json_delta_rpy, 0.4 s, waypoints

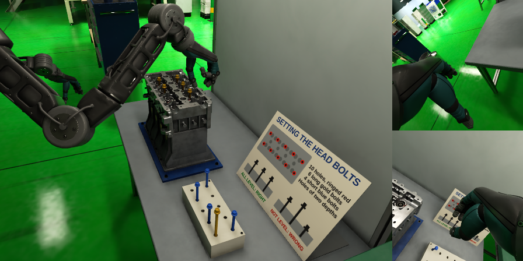R 335 -726 435, 2 1 -100, 64 -77 0, 23, tips 15 28 124, 23 66 125, 6 66 125, -10 40 66. L 576 -4 163, 0 0 -100, -100 0 0, 96, tips 15 12 123, 21 -106 124, 4 -106 125, -13 -107 122. Camera -445 -968 782, 80 26 -54, 31 -95 0

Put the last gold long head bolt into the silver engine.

{"right": {"position": {"x": -126.4, "y": -65.5, "z": -71.6}, "rotation": {"roll": -0.8, "pitch": 0.9, "yaw": 0.2}, "grip": 0.25, "thumb": {"thumb_x": 0.0, "thumb_y": -0.4, "thumb_z": 0.1}, "index": {"index_x": 0.0, "index_y": -0.1, "index_z": 0.0}, "middle": {"middle_x": 0.0, "middle_y": 0.4, "middle_z": 0.0}, "ring": {"ring_x": 0.0, "ring_y": 0.0, "ring_z": 0.1}}, "left": {"rotation": {"roll": 0.1, "pitch": 0.0, "yaw": 0.0}}}
